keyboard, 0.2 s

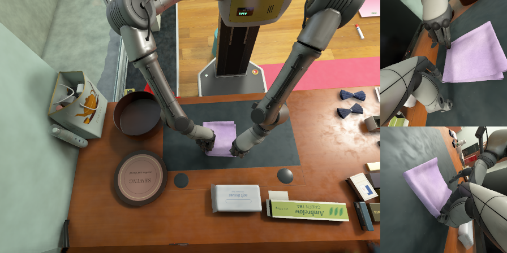R 9 831 216, 5 88 -47, 100 -3 5, 0, tips 17 43 135, 18 58 136, 7 48 68, -11 47 60. L 160 840 210, 9 98 -16, 86 1 50, 31, tips 13 -18 134, 16 -84 135, 6 -46 80, -11 -44 71. Camera 856, -6 93 36, 100 7 0

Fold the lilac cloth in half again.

R> a1 r1 s1 thumb -2 -14 9 index -3 14 11 middle 0 0 2 ring 0 -1 2
